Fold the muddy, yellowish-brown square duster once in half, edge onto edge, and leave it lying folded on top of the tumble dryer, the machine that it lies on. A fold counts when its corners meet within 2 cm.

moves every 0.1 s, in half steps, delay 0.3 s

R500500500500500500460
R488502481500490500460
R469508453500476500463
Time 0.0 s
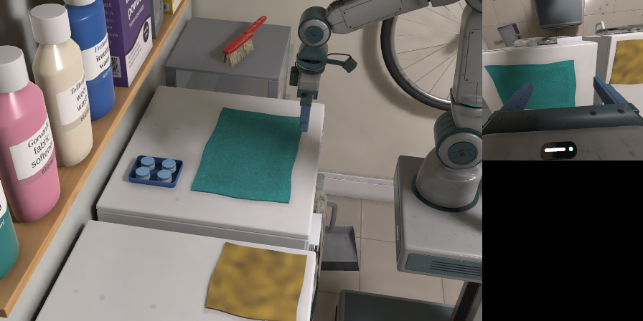C539 R542708555500600500483500401110e623617541

R452514429499464498500
R443518415497454499500
R440522410497452499500
R442524409497452499500
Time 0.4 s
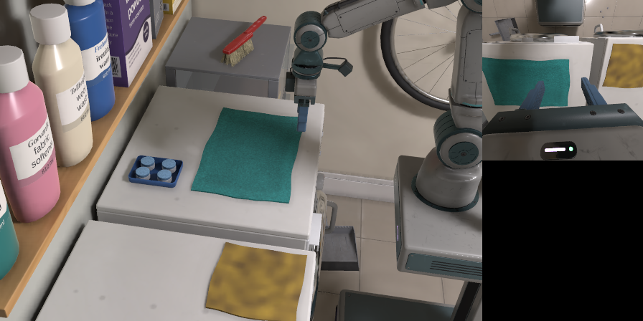C539 R538709548500600500495500400066e620617541

R442528409497452499500
R441532412497452499500
R442536413497450499500
R442542413497450499500
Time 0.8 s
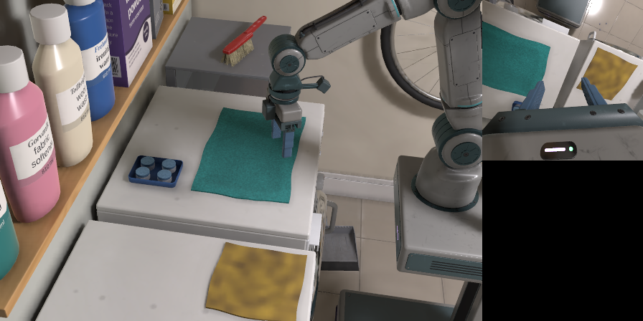C539 R525714529502600499531498405066e606620540

R446548416497452499500
R447552418498452501500
R449558421498452501500
R451564427497452499500
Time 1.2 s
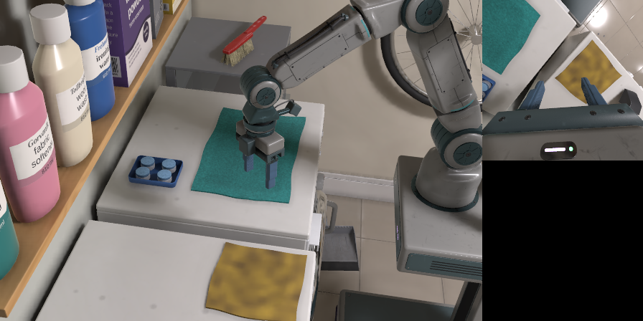C539 R512722510503600498564496423066e589627536

R454572432497452499500
R458580439497452499500
R468576447497458499500
R475566464498466501500
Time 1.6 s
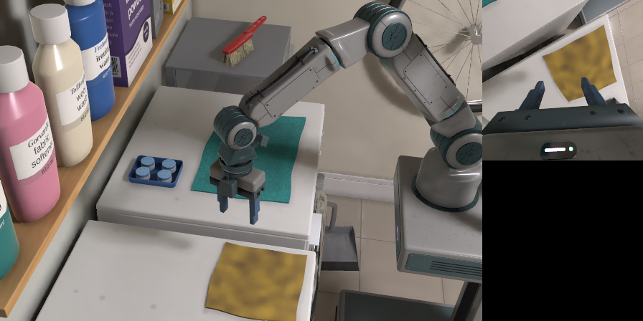C539 R501736493505600499587495451066e572639530

R487544480498478501500
R496518493498490501500
hold
hold
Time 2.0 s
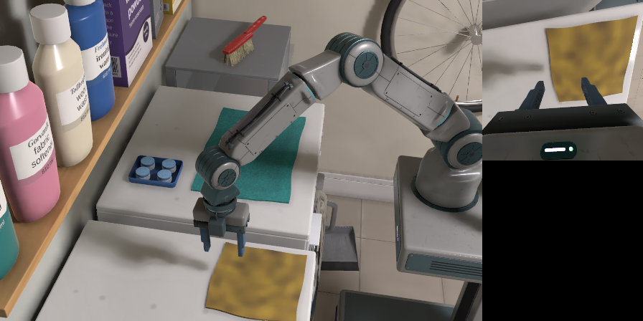C539 R494751483506600499598494479066e559652524

hold
hold
R500524500
R499550498
R499562498
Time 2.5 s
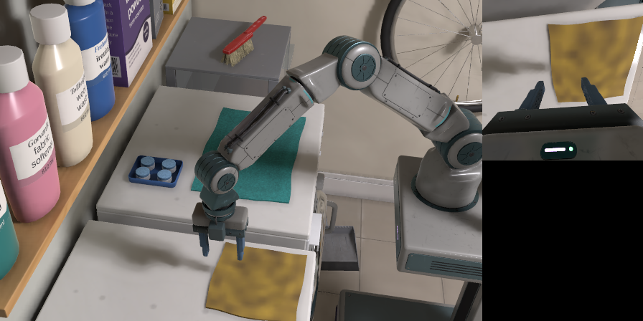C539 R494752482506600499598494481066e558654524

R500556500
R500544500
R500534500
R500526500
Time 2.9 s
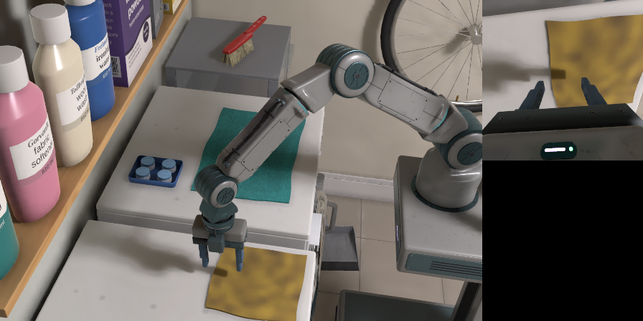C539 R494762482506600499598494481066e555658523

R503520501
hold
R500510500
hold
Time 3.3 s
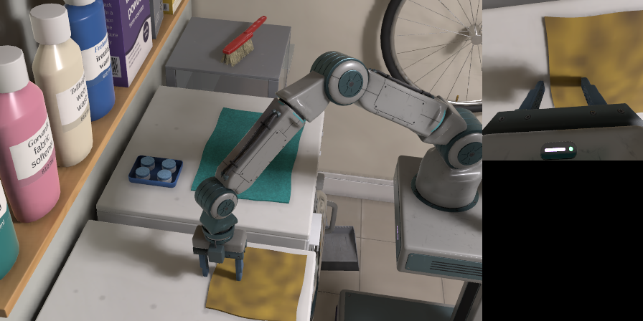C539 R494769482505600499598494481066e552662522

hold
R501508502499500498489
R501506502499500498479
R502506503
R502506503499502498486
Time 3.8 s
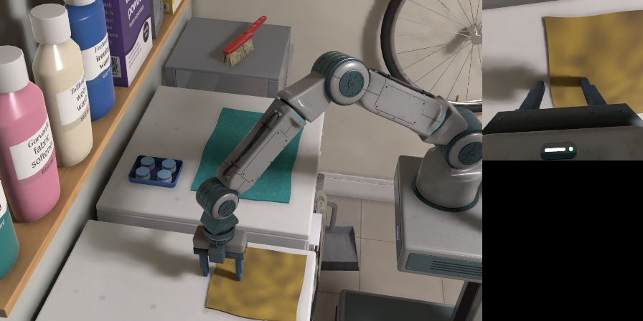C539 R494769482505600499598495481066e552662522

hold
R500506504500500500490
R500506504502500499490
R499506506503500501490
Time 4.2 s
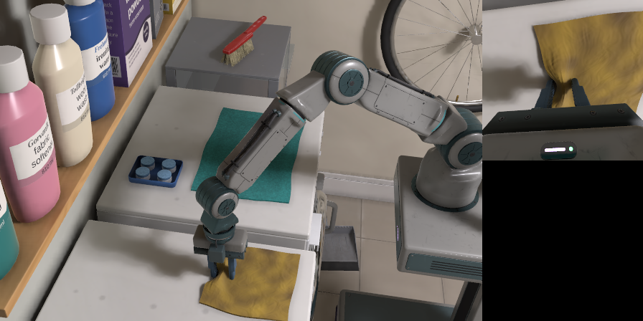C539 R494769482506600498598494480031e552662522

R499506506501500502490
R499506506500500500494
R500506504500500500494
hold
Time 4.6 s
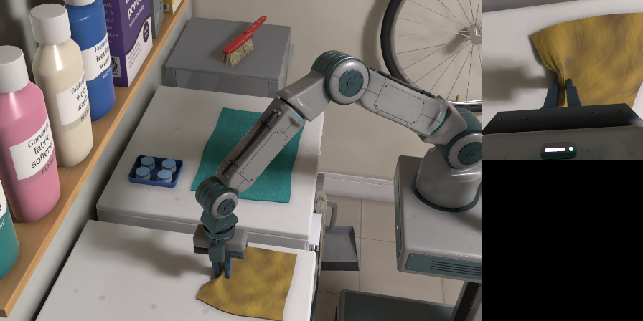C539 R494769483506600499598494481012e552662522

hold
hold
hold
R501488502502500511500
R503470498505500523500
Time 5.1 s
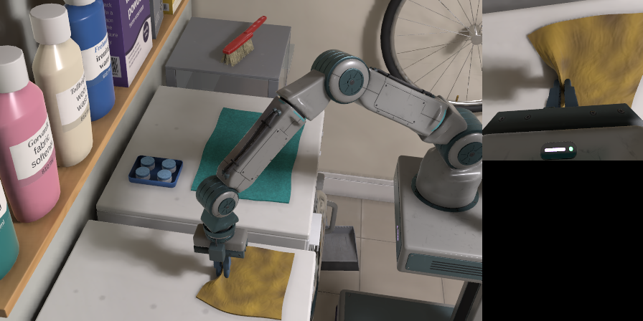C539 R494769483505600498598494481006e553662523

R511454495507500531500
R522450494508500535500
R534454493509500537490
R547462492509500537500
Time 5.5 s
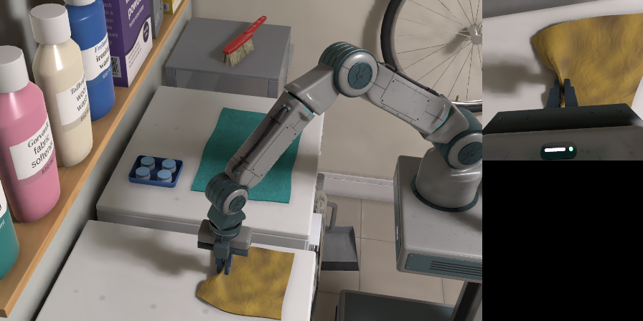C539 R495765483494600501598506481006e556657522

R556480489509500537500
R559496489508500535500
R553510491506500529500e582488412
R544518492506502525500e575506407
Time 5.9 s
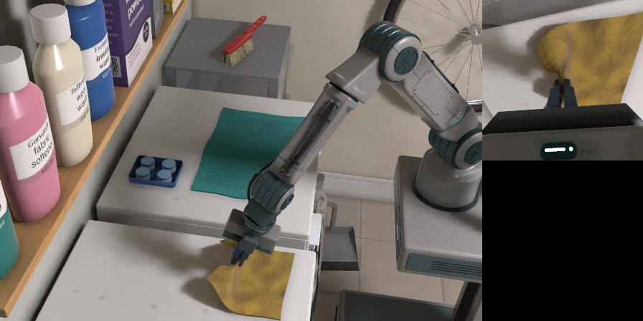C539 R503756481467594506593533482005e573641513

R536524494505502520500e575524397
R529528494505500516500
R521526496503500512500
R511520498
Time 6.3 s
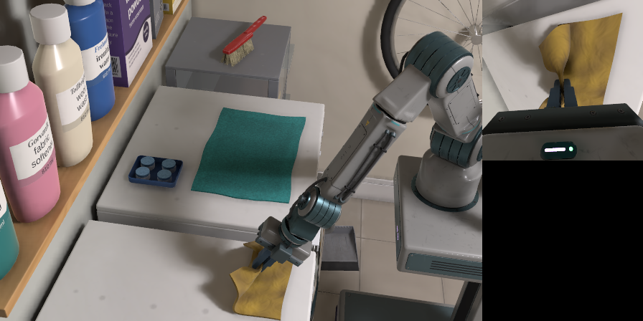C539 R514759479449585510584552483005e592638495

R504512500500502504500
hold
hold
R500500500
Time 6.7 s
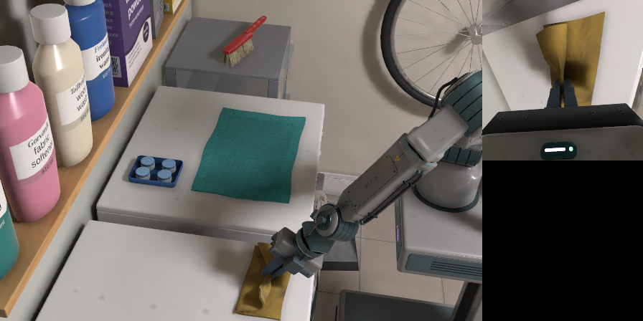C539 R518764478443581511580558484005e605646476

hold
R500498500500500500517
R498494501
R498490501500500500538
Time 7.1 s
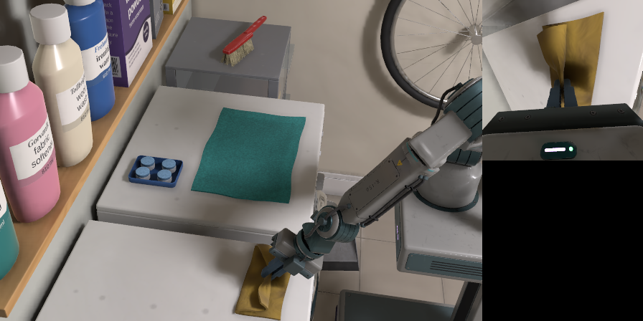C539 R518764478442581511579559484005e607648474

R497486499500500496500
R499482498498500492526
R499474503497500488500
R507466503496500482520
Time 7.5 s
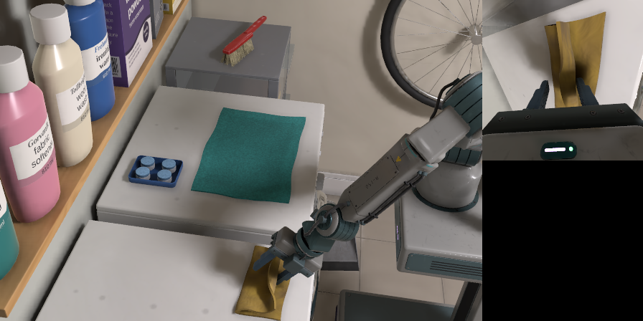C539 R518763478443581511580558484050e606646475

R507450507494500475500
R507436512495498473508
R511430514494498471500
R511436514494500471500
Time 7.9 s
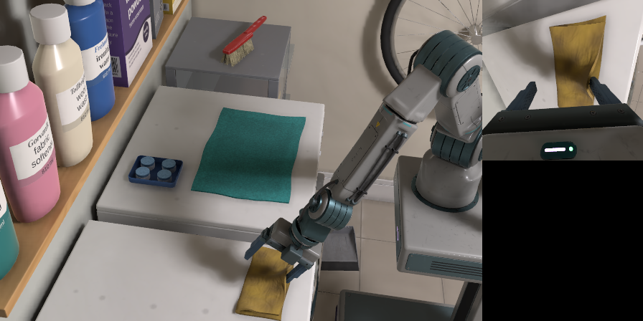C539 R518756479452587510585549482096e595636494

R507464507
R503490501499500494500
hold
hold
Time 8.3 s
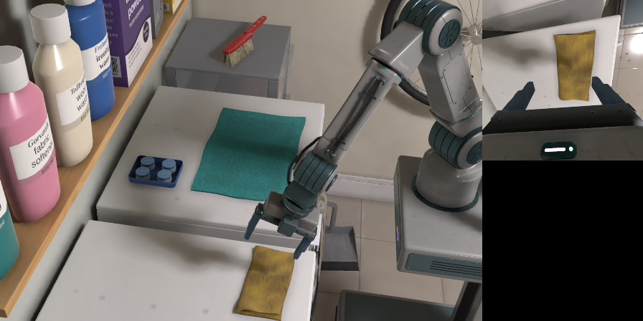C539 R520742482470595506593530481104e591629517

R499502503
hold
hold
R499502503
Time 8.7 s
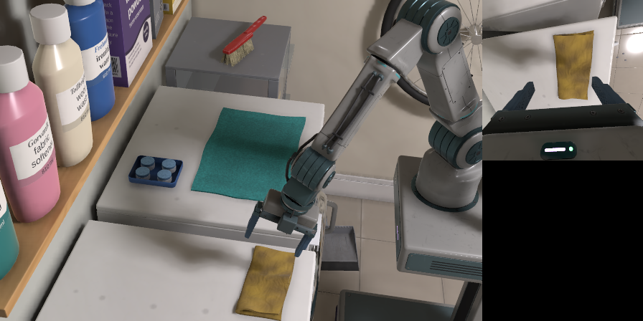C539 R520742482471596506594529481104e591629518

hold
hold
hold
hold
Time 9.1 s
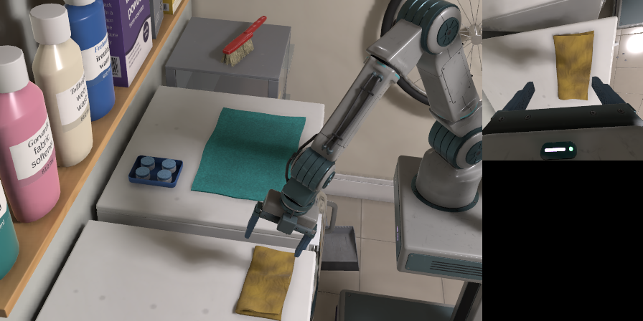C539 R520743482471596506594529481104e590629518

hold
hold
hold
hold
